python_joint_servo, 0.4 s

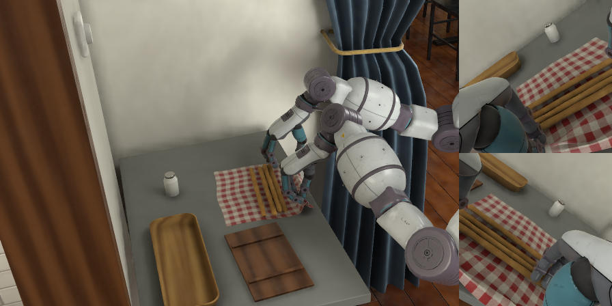R joints 32 23 -2 105 30 -83 -6, 697 -302 892, -1 0 -100, 96 27 -1, 50, tips 22 23 153, 30 94 155, 6 93 154. L joints 57 9 -60 100 4 -103 72, 662 -113 893, 0 1 -100, -96 -27 0, 0, tips 22 -49 154, 31 -64 155, 5 -58 153. Torso joints 526. Base. Camera 653 1311 1912, 11 -85 -52, -99 -8 -9
right.servo_j([0.564, 0.402, -0.030, 1.841, 0.530, -1.453, -0.111])
right.gripper.move(0.050)
right.move_thumb(0.022, 0.023, 0.153)
right.move_index(0.030, 0.094, 0.155)
right.move_middle(0.006, 0.093, 0.154)
left.servo_j([0.992, 0.161, -1.043, 1.742, 0.071, -1.789, 1.260])
left.gripper.move(0.000)
left.move_thumb(0.022, -0.049, 0.154)
left.move_index(0.031, -0.064, 0.155)
left.move_middle(0.005, -0.058, 0.153)
torso.move(0.526)
base.move(0.000, 0.000, 0.000)

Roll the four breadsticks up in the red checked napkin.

right.servo_j([0.536, 0.407, -0.021, 1.853, 0.534, -1.440, -0.114])
right.gripper.move(0.052)
right.move_thumb(0.022, 0.022, 0.153)
right.move_middle(0.006, 0.094, 0.154)
left.servo_j([0.989, 0.161, -1.045, 1.738, 0.069, -1.784, 1.261])
left.move_thumb(0.025, -0.081, 0.139)
left.move_index(0.028, -0.040, 0.145)
left.move_middle(0.007, -0.050, 0.149)
